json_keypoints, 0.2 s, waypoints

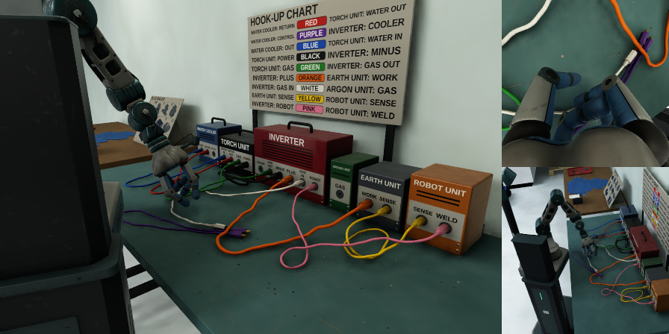R 214 -274 51, -28 -40 -87, -72 69 -9, 26, tips 0 -23 157, -12 0 129, 0 22 157, 23 0 97. Base. Camera -663 -192 391, 92 -28 -28, -30 -95 -2
{"arm": {"points": [247.9, -226.2, 155.7, 230.9, -290.2, 53.0, 198.0, -258.7, 49.0], "thumb": [0.0, -22.5, 157.4], "index": [-12.0, 0.0, 129.1], "middle": [0.0, 22.2, 157.3], "ring": [23.5, 0.0, 97.1]}, "base": [0.0, 0.0, 0.000]}

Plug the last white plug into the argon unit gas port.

{"arm": {"points": [248.4, -226.7, 153.8, 215.5, -296.5, 59.1, 184.0, -263.1, 56.6], "index": [-12.8, 0.0, 128.3], "middle": [0.0, 22.6, 156.8], "ring": [24.0, 0.0, 98.7]}}
